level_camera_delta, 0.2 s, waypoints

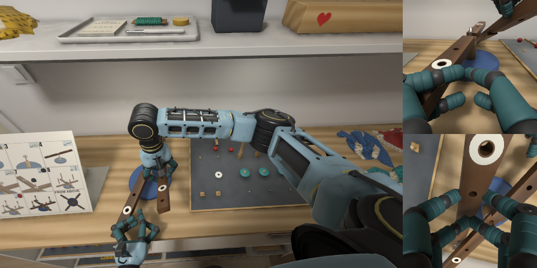R -131 481 292, 0 100 0, -91 0 -42, 22, tips 20 -16 129, 19 21 131, -19 4 125, -19 -5 126. L -196 555 186, -7 4 100, 100 -1 7, 0, tips 1 0 132, 19 -13 106, -19 -13 105, -19 13 105. Base. Head -24 46. Camera 627, 0 72 70, 100 0 0

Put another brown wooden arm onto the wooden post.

R489503502501478501485t498523489i500455470m500478484r500525481 L500500500500500500501t500500500i500500501m500500500r500500500 B500500500
